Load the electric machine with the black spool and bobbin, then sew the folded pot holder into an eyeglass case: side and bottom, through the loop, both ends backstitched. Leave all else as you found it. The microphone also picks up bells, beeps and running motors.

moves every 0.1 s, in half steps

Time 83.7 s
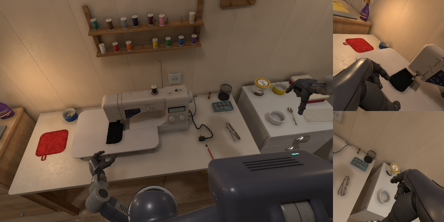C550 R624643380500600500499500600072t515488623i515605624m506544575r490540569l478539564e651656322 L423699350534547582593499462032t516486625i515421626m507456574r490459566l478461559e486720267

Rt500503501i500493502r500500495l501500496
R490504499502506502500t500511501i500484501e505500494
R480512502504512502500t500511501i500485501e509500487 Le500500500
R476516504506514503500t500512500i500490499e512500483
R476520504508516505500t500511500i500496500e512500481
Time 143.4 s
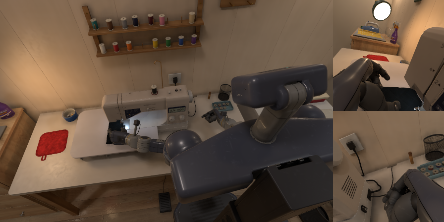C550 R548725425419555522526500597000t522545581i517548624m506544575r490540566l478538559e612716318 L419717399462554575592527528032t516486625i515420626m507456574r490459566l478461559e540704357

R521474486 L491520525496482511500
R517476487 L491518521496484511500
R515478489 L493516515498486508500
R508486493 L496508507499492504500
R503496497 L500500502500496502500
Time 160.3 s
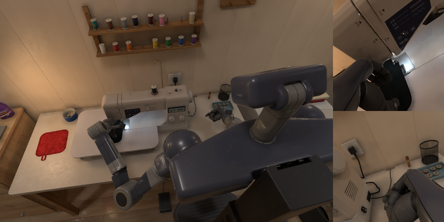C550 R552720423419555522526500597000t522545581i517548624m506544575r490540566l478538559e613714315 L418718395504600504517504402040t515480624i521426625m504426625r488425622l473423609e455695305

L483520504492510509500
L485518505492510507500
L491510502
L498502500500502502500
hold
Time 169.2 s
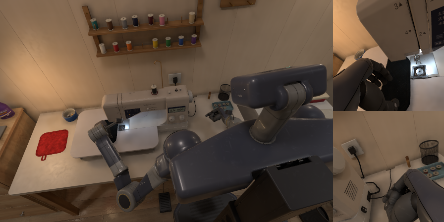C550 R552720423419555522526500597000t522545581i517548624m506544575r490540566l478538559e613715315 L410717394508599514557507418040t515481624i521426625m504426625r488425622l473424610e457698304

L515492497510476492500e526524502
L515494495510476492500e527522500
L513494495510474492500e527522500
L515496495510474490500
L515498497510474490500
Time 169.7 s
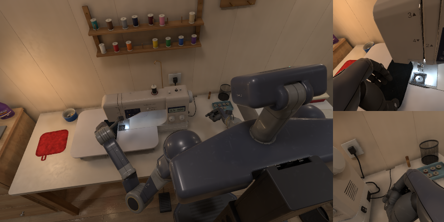C550 R552720423419555522526500597000t522545581i517548624m506544575r490540566l478538559e613714315 L413716394511596525574509433040t515481624i521426625m504426625r488425622l473424610e465704304

L515498497510474492500
L515498499512474492500
L516500499510474492500
L516500499510476492500
L516498501510478492500
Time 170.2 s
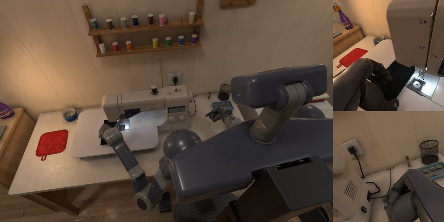C550 R552720423419555522526500597000t522545581i517548624m506544575r490540566l478538559e613714315 L417716394511591539590508457040t515481624i521426625m504426625r488425622l473424610e473710306

L514498501510478494500
L514500501508478493500e518510504
L514500503508480493500e511506498
L514500503508482493500
L514500501508482493500
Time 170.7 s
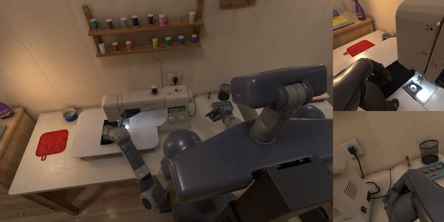C550 R552720423419555522526500597000t522545581i517548624m506544575r490540566l478538559e613715315 L420716396508587548597504476040t515481624i521426625m504426625r488425622l473424610e478713307

L514500501507484495500
L512498503507484495500
L512498503505484495500
L512498503505486495500
L512500503505488495500
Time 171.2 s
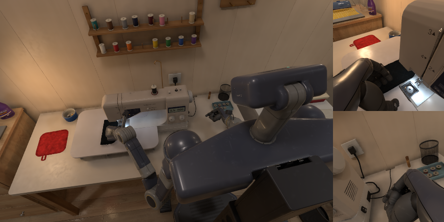C550 R552720423419555522526500597000t522545581i517548624m506544575r490540566l478538559e613715315 L423716397505584554600501490040t515481624i521426625m504426625r488425622l473424610e483715309

L508500500505488497500
L504498499
hold
L502498498
hold
Li499499500
Lt500506501i499492501m500507497r500504499
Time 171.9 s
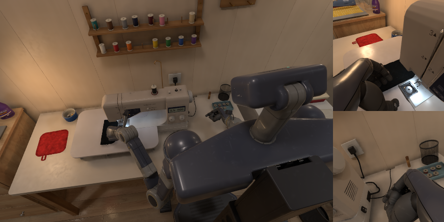C550 R552720423419555522526500597000t522545581i517548624m506544575r490540566l478538559e613715315 L424716397503583556600500494040t515481624i521426625m504426625r488425622l473424610e484716310

Lt500516502i497481502m501522483r501520489l502511498
Lt500524500i495478500m502529462r502534469l505528486
Lt500523498i495481498m501519461r502528453l506536465
Lt500516497i497487496m501507471r502513461l504523457
Lr501501478l501506470
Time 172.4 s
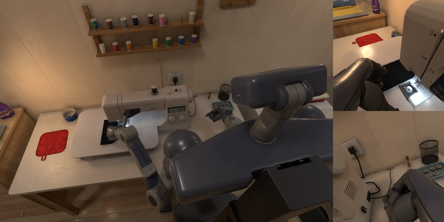C550 R552720423419555522526500597000t522545581i517548624m506544575r490540566l478538559e613715315 L424716397503583556600500494068t515509624i515398625m506456581r490461574l479462575e484716310

Lm500501494l501500488
Li500496499r500499497
Ll500500498
Ll500499497
hold
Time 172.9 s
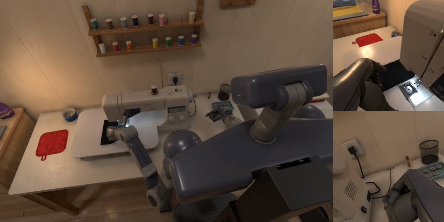C550 R552720423419555522526500597000t522545581i517548624m506544575r490540566l478538559e613715315 L424716397503583556600500494072t515512623i515395624m506457575r490460566l479461561e484716310

L503502503500500498500t501489502i500506502
L509510516499500494500t501484501i500511502e476490497
L516518530496500489500t500486499i500511501e459484499
L520526539495502485500t500490494i500511497e450480504
L522528542495502485500t500490488i500510491e449478507
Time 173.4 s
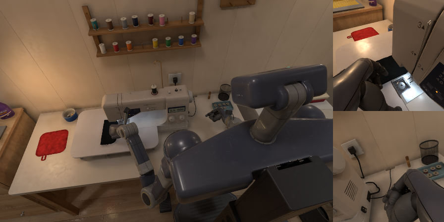C550 R552720423419555522526500597000t522545581i517548624m506544575r490540566l478538559e613715315 L427721403510584554599492494047t515494622i515409625m506457575r490460566l479460560e477713310

L517524534497500487500t500491487i500512486e459480510
L513516523498500491500t500494499i500506498m501500499r500500499l500500499e470484508
L508506510499500496500t500501499i500499498r499500500
Lt500498496i500501499
L502498498t500491492i501510495m500500498r500500498l500500498
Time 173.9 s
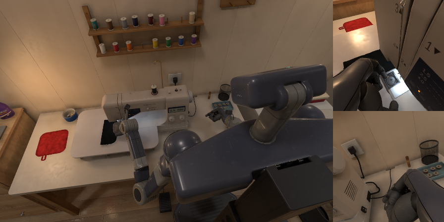C550 R552720423419555522526500597000t522545581i517548624m506544575r490540566l478538559e613715315 L429725409516584552599484494034t516486614i515418616m507457574r490460566l479460559e470710312

Lt501484494i502517495m500500497r500500497l500500497
Lt500504499i500497497m500500501r500500501l500501501
Lt500509501i499492497r500500502l500500502
hold
L500500498500502500500t500503500l501500500
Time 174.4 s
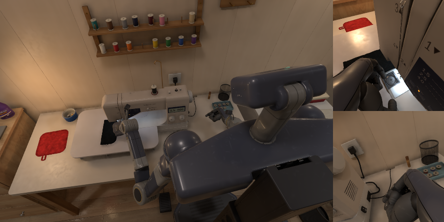C550 R552720423419555522526500597000t522545581i517548624m506544575r490540566l478538559e613715315 L429725409516584552599484494031t516485609i515421610m507457574r490460566l478461560e470710312

L500504498498504502500
L498508500497506503500
L498510500497508505500
L498510498497508505500
L498508498497506503500
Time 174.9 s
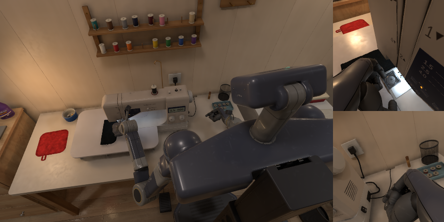C550 R552720423419555522526500597000t522545581i517548624m506544575r490540566l478538559e613715315 L429727409517586549599487489032t516486609i515421609m507457574r490460566l479461559e470709311

L500508500497506503500
L500508500497508503500
L498508500497506503500
L500504500
L502502498
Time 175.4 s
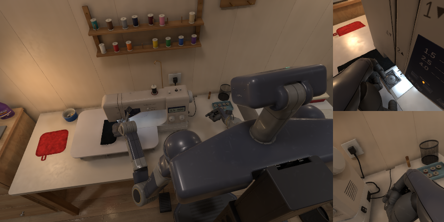C550 R552720423419555522526500597000t522545581i517548624m506544575r490540566l478538559e613715315 L428730409517587546598489484032t516486609i515421609m507457574r490460566l479461559e469709310

L502502498
L502502498
L502502498
hold
L500502498
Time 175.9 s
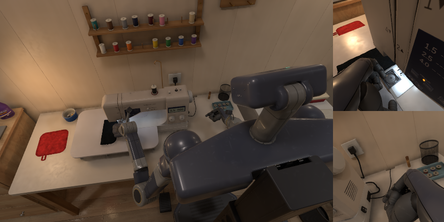C550 R552720423419555522526500597000t522545581i517548624m506544575r490540566l478538559e613715315 L428731409517587546598489484032t516486609i515421609m507457574r490460566l479461559e470709310

hold
L502502500
L502502500
hold
L502502498
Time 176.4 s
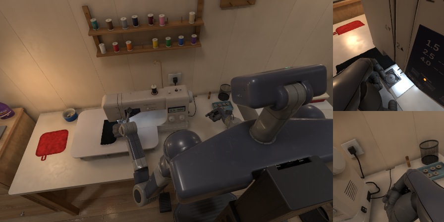C550 R552720423419555522526500597000t522545581i517548624m506544575r490540566l478538559e613715315 L428732409517587546598490484032t516486609i516421609m507457574r490460566l479461559e470710310

hold
L502498498
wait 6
L500500498
hold
L502502498
hold
L502502498i500499500
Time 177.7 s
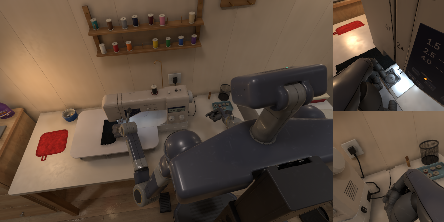C550 R553720423419555522526500597000t522545581i517548624m506544575r490540566l478538559e613715315 L428732409516587546598490484032t516486609i516421609m507457574r490460566l479461559e470710310

L502504498
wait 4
L503502497i499499501
hold
L501504494
Li499499501
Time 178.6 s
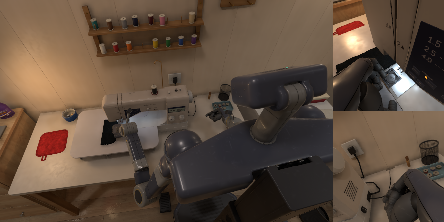C550 R553720423419555522526500597000t522545581i517548624m506544575r490540566l478538559e613715315 L428732409516587546598490484032t516486609i516421609m507457574r490460566l479461559e471710310

L503504495
hold
hold
L501482496502498502500
L500464492505496507500
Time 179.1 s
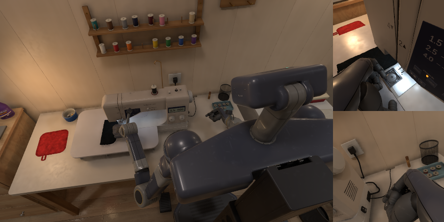C550 R552720423419555522526500597000t522545581i517548624m506544575r490540566l478538559e613715315 L428731408515587546598491484032t516486609i515420609m507457574r490460566l479461559e471710309

L490458488510496510500
L487466485510496512500i500501500
L490478490507496508500
hold
hold
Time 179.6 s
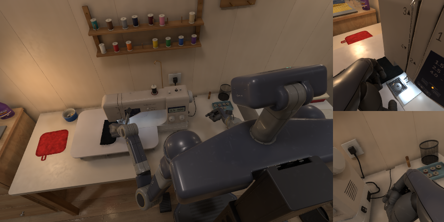C550 R552720422419555522526500597000t522545581i517548624m506544575r490540566l478538559e613715315 L425724406507585552599499488032t516486609i515421610m507457574r490460566l479461559e473711307

hold
hold
Lt500502503i499497504
Lt501508511i499489512
Lt501517514i500480514
Lt499521510i501482509
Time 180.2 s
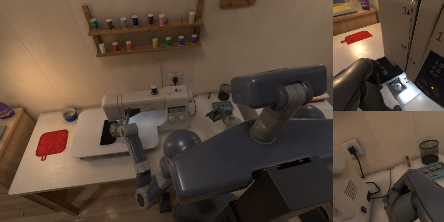C550 R552720423419555522526500597000t522545581i517548624m506544575r490540566l478538559e613715315 L425724406508585552599499488054t517499622i514402624m507457574r490460566l479461559e473711307

Lt499516504i501488502
Lt500509500
Lt499504499i500498499
hold
Lt499501500
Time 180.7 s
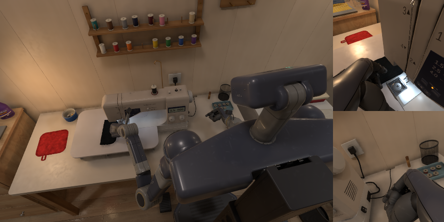C550 R552720423419555522526500597000t522545581i517548624m506544575r490540566l478538559e613715315 L425724406508585552599499488070t515512623i515398625m507457574r490460566l479461559e473711307

hold
hold
Lt500499500i500501500
L500500500t500491501i500509500
Lt500486501i500510500
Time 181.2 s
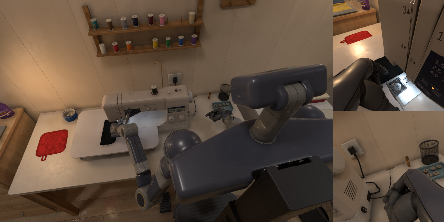C550 R552720423419555522526500597000t522545581i517548624m506544575r490540566l478538559e613715315 L425724406508585552599499488062t515508624i515406626m507457574r490460566l479461559e473711307

L498502502t500486501i500508499
L497502503i500510499
L497502503502500502500t500494499i500512500
L497502503t500489500i500513500
L497504503t500488500i500512500
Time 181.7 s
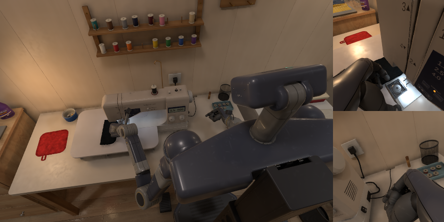C550 R552720423419555522526500597000t522545581i517548624m506544575r490540566l478538559e613715315 L424725407507585553599500488038t515492624i515421625m507457574r490460566l479461559e473711308

L497502503t500489500i500512500
L497502503t500491500i500512500
L497502503t500491500i500512500
L497502503t500490500i500505500
L500502502t500489500i500505500
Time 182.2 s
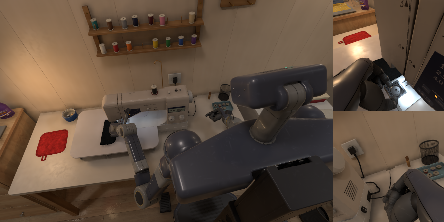C550 R552720423419555522526500597000t522545581i517548624m506544575r490540566l478538559e613715315 L422726409507585553599500488014t515476625i515439626m507457574r490460566l479461559e472710309

L500502502500502502500t500489500i500503500
L500502502t501495498i501508498m500500499
Lt500498500i500501500m499500500
Lt501495499i501505499
Lt501485496i502513495m500500498r500500498l500500498
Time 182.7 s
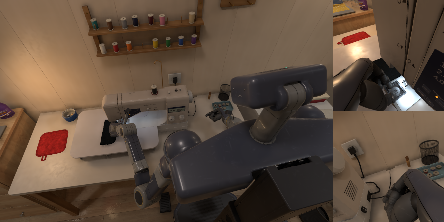C550 R552720423419555522526500597000t522545581i517548624m506544575r490540566l478538559e613715315 L422727409507585552599500487000t515464624i516446625m506457574r490460566l479461559e471710309

Lt500499500i500500499m501500500r500500501l500500501
Li499493502m500500501r500500501l500500501
L502500502
L501504504
L499504504
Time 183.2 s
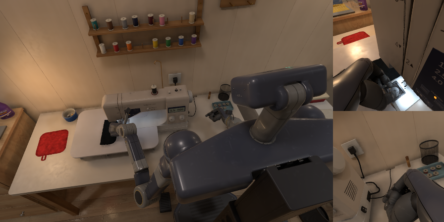C550 R552720423419555522526500597000t522545581i517548624m506544575r490540566l478538559e613715315 L422728410507585552599501487000t515465624i516442625m506457575r490460566l479461560e471710309

L499504504
L500504502
hold
L502502498
L502502498
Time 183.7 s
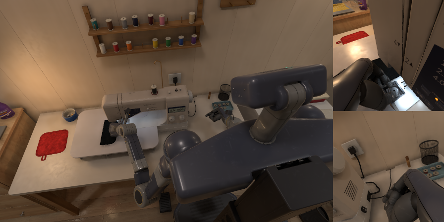C550 R552720423419555522526500597000t522545581i517548624m506544575r490540566l478538559e613715315 L421729411507585552599501487000t515465624i516442625m506457575r490460566l479461560e471710309

L502502498
L502498500t499500501
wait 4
Lt499501500
hold
L502502498
L502504498
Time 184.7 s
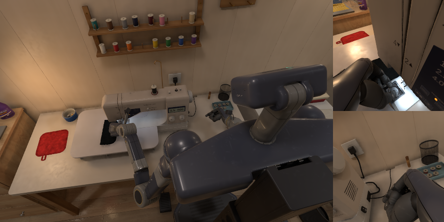C550 R552720423419555522526500597000t522545581i517548624m506544575r490540566l478538559e613715315 L421729411507585552599501487000t515464625i516442625m506457575r490460566l479461560e471710310

hold
Lt498502500
L502504500
hold
L502506500
hold
L500506498
L501504496t497503500
hold
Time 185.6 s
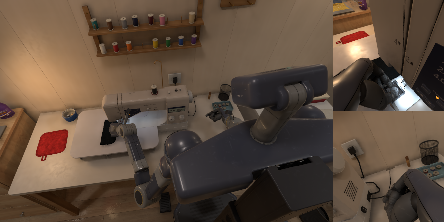C550 R553720423419555522526500597000t522545581i517548624m506544575r490540566l478538559e613715315 L421729411507585553599501487000t516464624i516442625m506457575r490460566l479461560e471710309

L503506497
L503506495t496503501
L501504494t497502501i500501500
L501504494t499496499i501506498m500500498r500500499l500500499
L501506494t499490497i501511496m500500497r500500497l501500497
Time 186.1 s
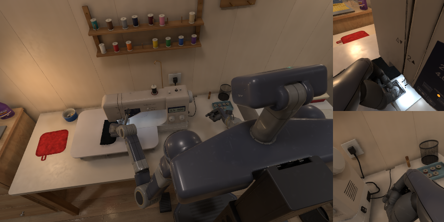C550 R553720423419555522526500597000t522545581i517548624m506544575r490540566l478538559e613715315 L422729410507585553599501487000t518463624i517446624m506456573r490460566l479461559e472710309

Lt499491497i501508497m500500497
L501502496t497504501i499494502m500500502r500500501l500500501
L501502496t496506502i499493502m500500502
Lt495507502m500500502
Lt495507502i499495502
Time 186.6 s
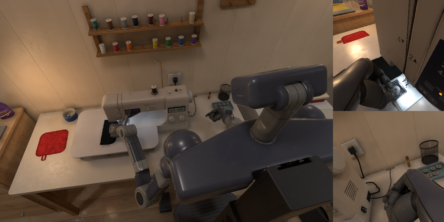C550 R553720423419555522526500597000t522545581i517548624m506544575r490540566l478538559e613715315 L422729409506585553599501487000t517462624i516443625m506456574r490460566l478461559e472711309

Li499496501
L500506498t495506501i499496501
L500508498t495506501
L502510498
Lt494506501
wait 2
L502512498t493507501
L503512497
hold
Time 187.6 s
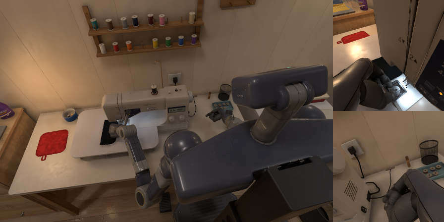C550 R553720422419555522526500597000t522545581i517548624m506544575r490540566l478538559e613715315 L422729409506584553599501487000t516464624i516441626m506456574r490460566l478461559e473711308

L501510494
Lt492508501
L501512494
hold
L504512493t491507501
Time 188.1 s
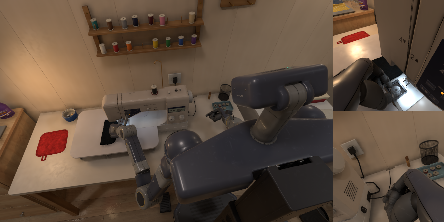C550 R553720423419555522526500597000t522545581i517548624m506544575r490540566l478538559e613715315 L422729409506584553599501486001t516465624i516441626m506456574r490460566l478461559e473711308

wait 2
L501512496i500499500
Lt490507501
hold
L500498500500500500500t496497500i500505500
L502496500498500500500t498495500
L502498500t500493499i501507499
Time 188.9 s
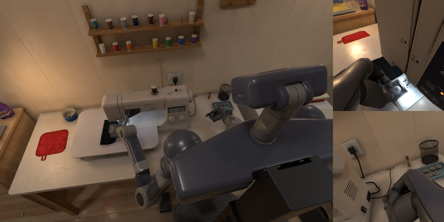C550 R552720423419555522526500597000t522545581i517548624m506544575r490540566l478538559e613715315 L422728409507585553599500487000t514464625i516444626m506456574r490460566l478461559e472711308

L501498506t501496499
L500498510t501493498i501507498m500500499r500500499l500500499
L499498512t501490497i502510497m500500497r500500497l501500497
L501498513t501488496i502511496m500500497
L502498511i502511496m500500497r500500497l501499497
